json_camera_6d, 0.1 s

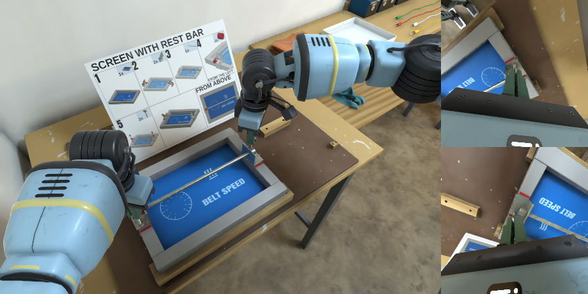R 82 -23 728, 2 64 77, -33 73 -60, 4. L -186 141 595, 1 64 77, -98 -16 15, 3. Base. Camera 1532, -2 -64 -77
{"right": {"position": [0.082, -0.023, 0.728], "rotation": [0.943, 0.247, -0.224, -0.333, 0.731, -0.595], "gripper": 0.004}, "left": {"position": [-0.186, 0.141, 0.595], "rotation": [-0.215, 0.752, -0.624, -0.977, -0.157, 0.147], "gripper": 0.003}, "base": [0.000, 0.000, 0.000]}

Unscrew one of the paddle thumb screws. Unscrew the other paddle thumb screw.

{"right": {"position": [0.082, -0.023, 0.728], "rotation": [0.948, 0.233, -0.216, -0.317, 0.734, -0.601], "gripper": 0.000}, "left": {"position": [-0.186, 0.142, 0.595], "rotation": [-0.212, 0.752, -0.625, -0.977, -0.152, 0.148], "gripper": 0.000}, "base": [0.000, 0.000, 0.000]}
